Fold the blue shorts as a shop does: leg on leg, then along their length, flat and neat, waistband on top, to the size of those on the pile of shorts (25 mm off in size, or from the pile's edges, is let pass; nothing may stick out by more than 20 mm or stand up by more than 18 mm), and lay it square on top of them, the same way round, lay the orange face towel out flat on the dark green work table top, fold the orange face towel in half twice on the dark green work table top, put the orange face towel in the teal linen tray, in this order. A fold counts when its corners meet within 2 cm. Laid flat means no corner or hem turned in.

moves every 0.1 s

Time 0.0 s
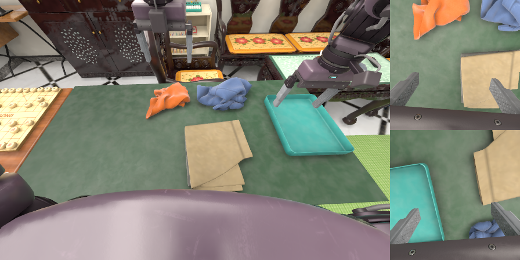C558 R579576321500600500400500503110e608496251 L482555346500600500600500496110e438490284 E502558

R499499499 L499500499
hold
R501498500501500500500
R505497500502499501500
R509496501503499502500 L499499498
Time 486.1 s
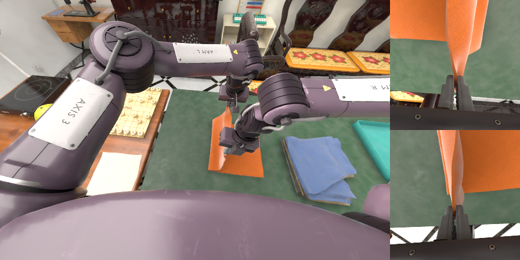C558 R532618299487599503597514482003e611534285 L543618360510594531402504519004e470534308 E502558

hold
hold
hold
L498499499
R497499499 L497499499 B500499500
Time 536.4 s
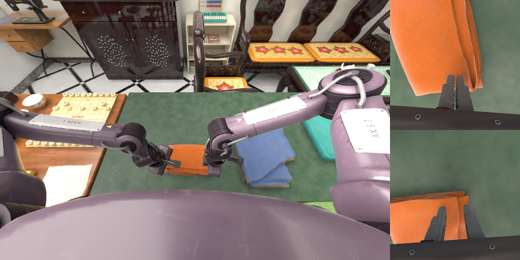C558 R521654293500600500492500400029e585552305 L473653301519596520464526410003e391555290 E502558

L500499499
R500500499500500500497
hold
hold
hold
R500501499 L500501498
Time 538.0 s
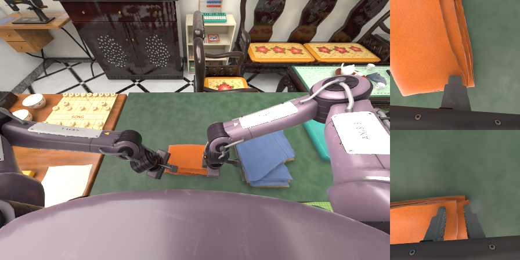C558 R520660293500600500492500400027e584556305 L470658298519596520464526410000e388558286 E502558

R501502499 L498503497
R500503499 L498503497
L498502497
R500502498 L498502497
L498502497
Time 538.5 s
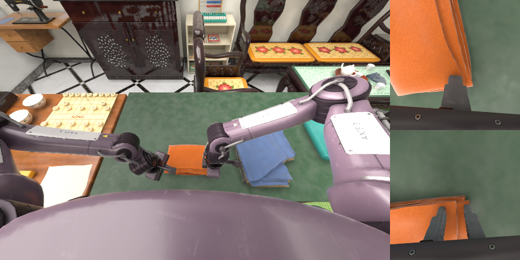C558 R520660293500600500492500400027e584556306 L468660297519596520464526410000e386559285 E502558

L498502498
L498502498
hold
hold
hold
R500502499499500500496
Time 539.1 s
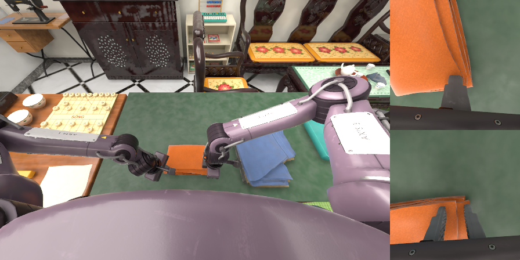C558 R520660293500600501492501400027e584556306 L468660297520596520464526410000e385559284 E502558

hold
R500502499498500500494
R501502500
R501502501498500501500
R501502500497500501494
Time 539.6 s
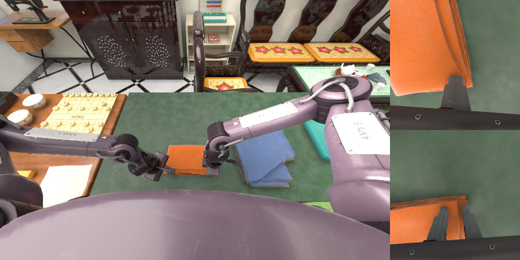C558 R520660294500600498492498400021e585556305 L468660297520596520464526410000e386559284 E502558

R501502500
R501503499499500500495
R501503500e497498501
R501502500
R501502501
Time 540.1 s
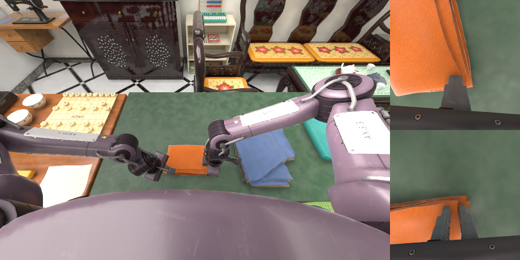C558 R520660295499600497492497400014e585555306 L468660297520596520464526410000e385559284 E502558

hold
R501503501
hold
hold
R501502501500500500496
R502503502500500500504
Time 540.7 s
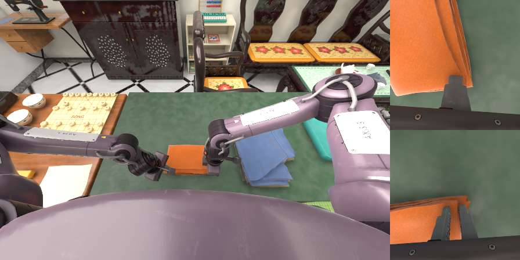C558 R520660295499600496493496400014e585555306 L468660297520596520464526410000e385559284 E502558

R502503502
R502503502
hold
R502503502500500499504
hold
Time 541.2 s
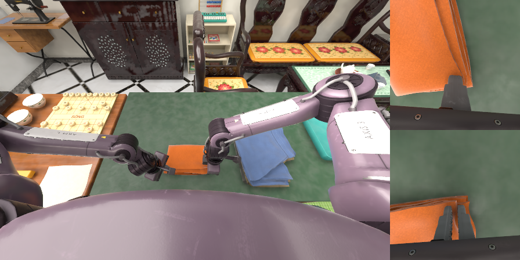C558 R521660296499600496493496400008e585554306 L468660297520596520464526410000e386559284 E502558

R501503502500500500504
hold
R501504501501501500504
hold
hold
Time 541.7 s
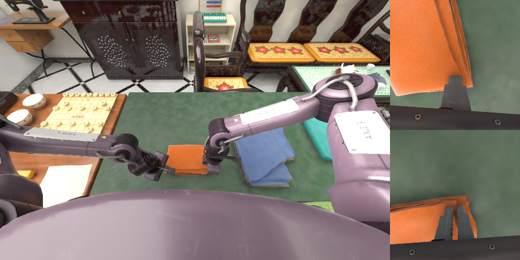C558 R520660297499600497492497400007e585554306 L468660297520596520464526410000e386559284 E502558

hold
R502502500
R502501500501500500500
R501500500502500499500
R501499500503500499504
R501498499503500500500
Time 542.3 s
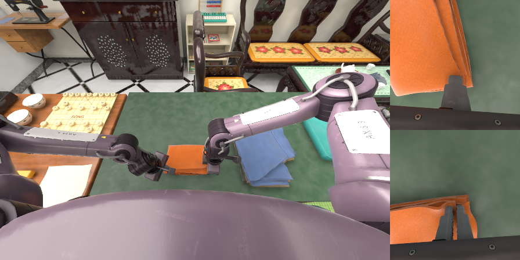C558 R521659297500600500492500400005e584554306 L468660297520596520464526410000e385559284 E502558

R501498498503500500504
R501499497503500500500
R501499496504500499504
R500499495505500499500
R500500494505500500500
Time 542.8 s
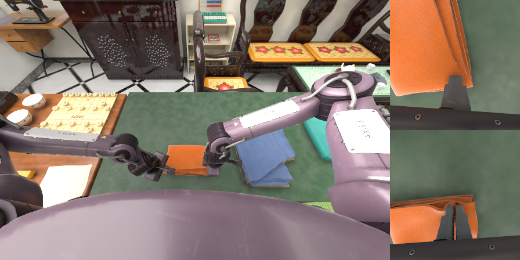C558 R521658296500600506492506400003e583554306 L468660296520596520464526410000e385559283 E502558

R500501495504500500500
R500500496504500500500
R500500496505500499500
R501500496505500499500
R501499495503500500500
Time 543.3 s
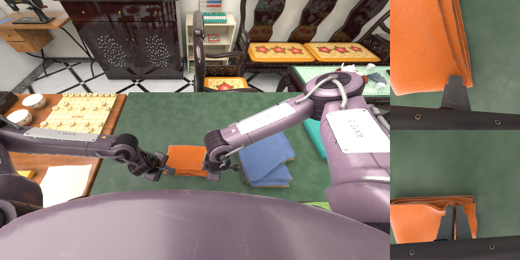C558 R520658294501599515492515401003e580555307 L468660296520596520464526410000e385559283 E502558

R501499496502500500500
R501500498
hold
hold
hold
R500500500 L500501501 B499500500
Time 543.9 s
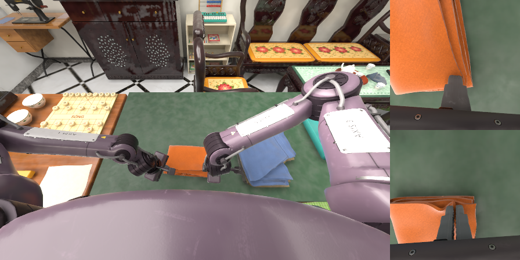C558 R521658293501598517492517402003e579555307 L468660296520596520464526410000e386559284 E502558

R500500503 L500501503 B496500500
R501500505 L500500506 B494500500
R501499507 L500500508 B492500500
R501500510 L500501510 B490500500
R501500512 L500501512 B488500500
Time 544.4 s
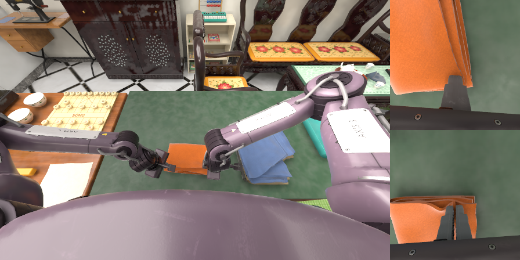C558 R521658297501599517492517402003e581554307 L468660300520596520464526410000e386558284 E502558

R501500513 L501500514 B486500500
R501500514 L501501515 B485500500
R501500514 L501501515 B485500500
R501500514e502495500 L501500515 B485500500
R501500515 L501501515 B485500500
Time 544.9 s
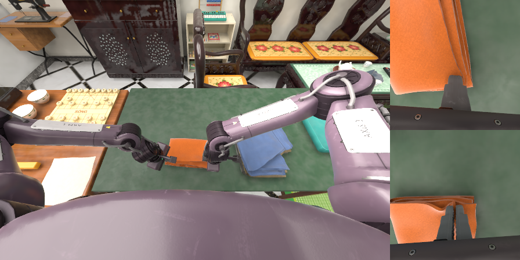C558 R521658305501598517492517402003e583552306 L468660308520596520464526410000e388558287 E502558

R501500514 L500501514 B486500500
R501500512 L500500513 B487500500
R501500511 L501501512 B489500500
R501500509 L501501509 B490500500
R501500507 L500501507 B492500500
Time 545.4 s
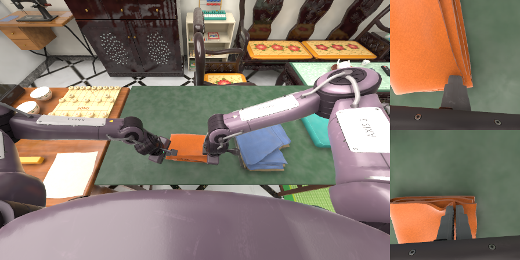C558 R521658312501598517492517402003e584551306 L468660315520596520464526410000e389557289 E502558

R501500504 L500500505 B495500500
B498500500
L500501501
R500500500 L500501500
hold
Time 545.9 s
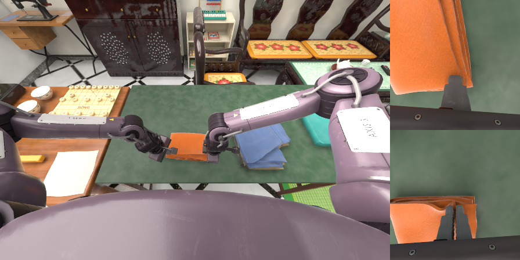C558 R521658313501599517492517402003e584551306 L468660316520596520464526410000e390557289 E502558

hold
R500499499502500500500 L500499499
R500498499505500500500
R501497499508500499500
R501497499510500499500
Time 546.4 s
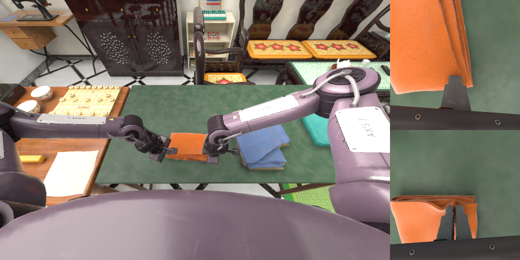C558 R521657313502597524492524403003e583551306 L468659316519596520464526410000e389557289 E502558

R500497499511500499500
R500496498511500499500
R500495499512500499500
R500496499511500499500
R500497498511500499500
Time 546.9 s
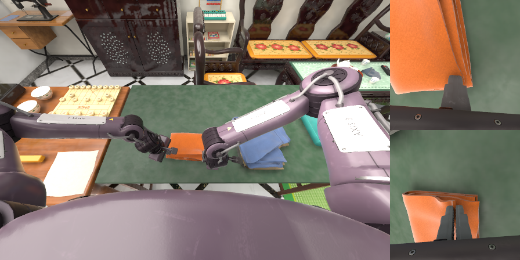C558 R521655313503590543493543410003e577553308 L468659316519596520464526410000e390557289 E502558

R500497498511500499500
R500497498510500499500e477503504
R500498498508500499500e475499504
R500498497507500500500e477498503
R500499496505500500500e479498502
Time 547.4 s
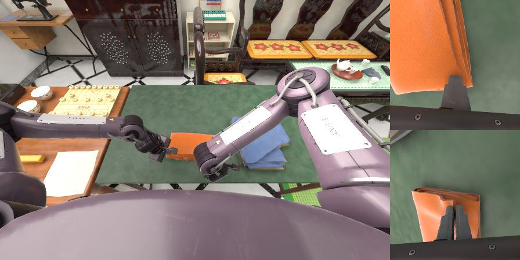C558 R521654312504582557494557418003e564554310 L468660316519596520464526410000e390557289 E502558

R501499496504500499500
R501500496504500499500e480501500
R501500496505500500500e476498500 L501500499
R500499496505500500500e473496499
R500500495504500499500e467493497
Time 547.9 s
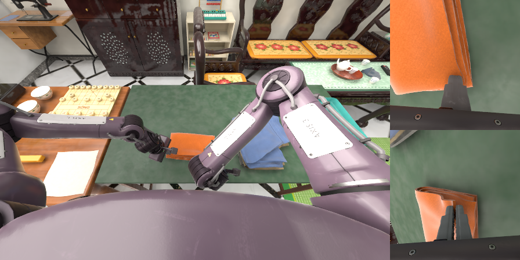C558 R521654310504577564494564424003e551554310 L468660316519596520464526410000e390557289 E502558

R501500496504500499500e463490495
R501500496504500499500e468491494
R501499497503501500500e476494495
hold
hold
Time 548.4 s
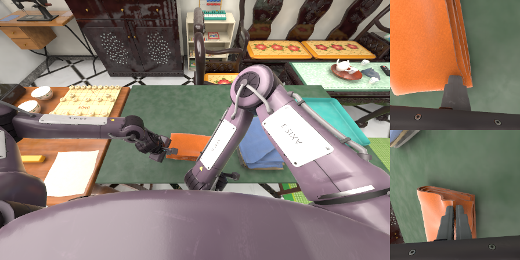C558 R521655309505573568494569427003e537551307 L469660316519596520464526410000e390558289 E502558

hold
hold
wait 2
R501500497
R501500496499500500500
R501500495498500500500e508500502
